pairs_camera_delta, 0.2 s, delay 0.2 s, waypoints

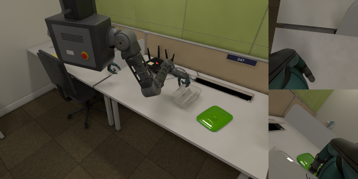R 403 -32 1352, 34 86 38, 79 -4 -61, 38, tips 14 -3 124, 22 50 123, 3 50 122, -9 33 67. L -149 -166 1578, 76 48 44, 65 -62 -44, 21, tips 15 -21 124, 15 -72 125, 7 -44 74, -10 -40 66. Base. Camera 955, -4 -79 -61

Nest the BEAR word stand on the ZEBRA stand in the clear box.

R: position x=+39 y=+22 z=-15 rotation rx=-0.4 ry=+12.1 rz=+3.2 grip=-15 thumb thumb_x=-1 thumb_y=+11 thumb_z=+1 index index_x=-1 index_y=-7 index_z=-3 middle middle_x=+2 middle_y=-6 middle_z=-4 ring ring_x=+0 ring_y=+0 ring_z=+0 | L: position x=+0 y=+0 z=-1 rotation rx=+0.0 ry=-0.8 rz=-0.1 grip=-1 thumb thumb_x=+0 thumb_y=+0 thumb_z=+0 index index_x=+0 index_y=+0 index_z=+0 middle middle_x=+0 middle_y=+1 middle_z=+0 ring ring_x=+0 ring_y=+1 ring_z=-1 | base forward=+0 left=+0 turn_left=+0.0
